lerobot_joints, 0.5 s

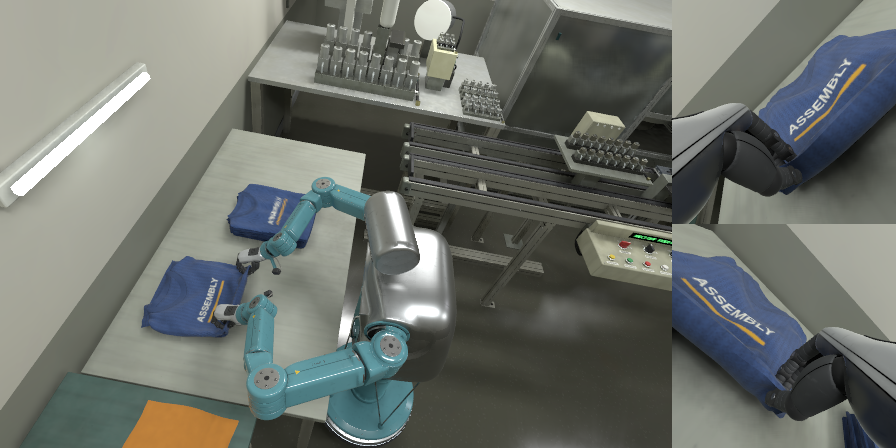R joints 89 34 -92 109 31 -74 81, 581 -99 54, 16 1 -99, 98 6 16, 3, tips 17 35 124, 20 54 124, 7 51 126. L joints 105 34 -111 110 36 -67 94, 580 119 54, 15 -1 -99, -99 2 -15, 3, tips 14 -33 125, 21 -50 126, 3 -52 125. Torso joints 223. Base. Camera 271 672 1219, 1 -69 -73, -98 -15 13
{"right_j1.pos": 88.8, "right_j2.pos": 33.6, "right_j3.pos": -91.7, "right_j4.pos": 108.8, "right_j5.pos": 31.1, "right_j6.pos": -73.9, "right_j7.pos": 81.0, "right_grip.pos": 3, "right_thumb_x.pos": 16.7, "right_thumb_y.pos": 34.8, "right_thumb_z.pos": 123.9, "right_index_x.pos": 20.0, "right_index_y.pos": 54.2, "right_index_z.pos": 123.7, "right_middle_x.pos": 6.7, "right_middle_y.pos": 51.2, "right_middle_z.pos": 125.8, "left_j1.pos": 104.5, "left_j2.pos": 33.8, "left_j3.pos": -110.9, "left_j4.pos": 110.1, "left_j5.pos": 36.3, "left_j6.pos": -66.6, "left_j7.pos": 94.3, "left_grip.pos": 3, "left_thumb_x.pos": 14.5, "left_thumb_y.pos": -33.5, "left_thumb_z.pos": 124.6, "left_index_x.pos": 21.3, "left_index_y.pos": -50.4, "left_index_z.pos": 125.6, "left_middle_x.pos": 3.3, "left_middle_y.pos": -52.1, "left_middle_z.pos": 124.8, "t1.pos": 222.6, "forward.pos": 0.0, "left.pos": 0.0, "turn_left.pos": 0.0}

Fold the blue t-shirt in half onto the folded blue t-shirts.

{"right_j1.pos": 95.3, "right_j2.pos": 33.4, "right_j3.pos": -88.6, "right_j4.pos": 107.6, "right_j5.pos": 37.9, "right_j6.pos": -75.6, "right_j7.pos": 77.2, "right_grip.pos": 1, "right_thumb_x.pos": 18.6, "right_thumb_y.pos": 62.4, "right_thumb_z.pos": 111.9, "right_index_x.pos": 19.9, "right_index_y.pos": 39.5, "right_index_z.pos": 117.4, "right_middle_x.pos": 4.7, "right_middle_y.pos": 39.1, "right_middle_z.pos": 119.8, "left_j1.pos": 111.4, "left_j2.pos": 34.2, "left_j3.pos": -108.6, "left_j4.pos": 109.3, "left_j5.pos": 43.8, "left_j6.pos": -67.0, "left_j7.pos": 89.3, "left_grip.pos": 0, "left_thumb_x.pos": 18.4, "left_thumb_y.pos": -65.0, "left_thumb_z.pos": 110.8, "left_index_x.pos": 18.8, "left_index_y.pos": -30.6, "left_index_z.pos": 115.6, "left_middle_x.pos": 4.7, "left_middle_y.pos": -43.3, "left_middle_z.pos": 120.3, "t1.pos": 222.0, "forward.pos": -0.1, "left.pos": 0.0, "turn_left.pos": 0.0}
